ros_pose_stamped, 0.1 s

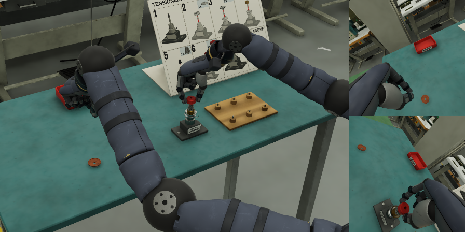R 701 -1 113, 0 0 -100, 91 42 0, 5, tips 4 32 125, 27 61 126, 7 44 71, -9 41 64, -21 41 57. L 736 290 183, 1 -17 -98, -100 0 -1, 0, tips 15 -40 124, 17 -51 125, 7 -44 68, -10 -41 61, -22 -40 55. Base. Camera -95 804 852, 60 -56 -58, -67 -74 3
right_pose: {position: {x: 0.7012, y: -0.0011, z: 0.1127}, orientation: {x: -0.537, y: -0.843, z: 0.001, w: 0.000}}
right_gripper: {position: 0.0050}
right_thumb: {thumb_x: 0.0045, thumb_y: 0.0324, thumb_z: 0.1245}
right_index: {index_x: 0.0269, index_y: 0.0609, index_z: 0.1261}
right_middle: {middle_x: 0.0068, middle_y: 0.0439, middle_z: 0.0712}
right_ring: {ring_x: -0.0094, ring_y: 0.0406, ring_z: 0.0643}
right_little: {little_x: -0.0211, little_y: 0.0407, little_z: 0.0574}
left_pose: {position: {x: 0.7357, y: 0.2904, z: 0.1827}, orientation: {x: 0.705, y: -0.703, z: 0.065, w: 0.060}}
left_gripper: {position: 0.0000}
left_thumb: {thumb_x: 0.0148, thumb_y: -0.0398, thumb_z: 0.1242}
left_index: {index_x: 0.0167, index_y: -0.0508, index_z: 0.1253}
left_middle: {middle_x: 0.0065, middle_y: -0.0438, middle_z: 0.0685}
left_ring: {ring_x: -0.0100, ring_y: -0.0411, ring_z: 0.0610}
left_little: {little_x: -0.0218, little_y: -0.0399, little_z: 0.0550}
base: {forward: 0.0000, left: 0.0000, turn_left: 0.000}

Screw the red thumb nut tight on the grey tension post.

right_pose: {position: {x: 0.7010, y: -0.0015, z: 0.1129}, orientation: {x: -0.538, y: -0.843, z: 0.001, w: 0.000}}
right_gripper: {position: 0.0000}
right_thumb: {thumb_x: 0.0156, thumb_y: 0.0369, thumb_z: 0.1231}
right_index: {index_x: 0.0198, index_y: 0.0554, index_z: 0.1235}
right_middle: {middle_x: 0.0068, middle_y: 0.0438, middle_z: 0.0708}
right_ring: {ring_x: -0.0095, ring_y: 0.0406, ring_z: 0.0645}
right_little: {little_x: -0.0209, little_y: 0.0407, little_z: 0.0574}
left_pose: {position: {x: 0.7356, y: 0.2904, z: 0.1828}, orientation: {x: 0.706, y: -0.703, z: 0.064, w: 0.060}}
left_gripper: {position: 0.0003}
left_thumb: {thumb_x: 0.0157, thumb_y: -0.0442, thumb_z: 0.1228}
left_index: {index_x: 0.0178, index_y: -0.0465, index_z: 0.1240}
left_middle: {middle_x: 0.0065, middle_y: -0.0438, middle_z: 0.0684}
left_ring: {ring_x: -0.0101, ring_y: -0.0412, ring_z: 0.0617}
left_little: {little_x: -0.0215, little_y: -0.0399, little_z: 0.0548}
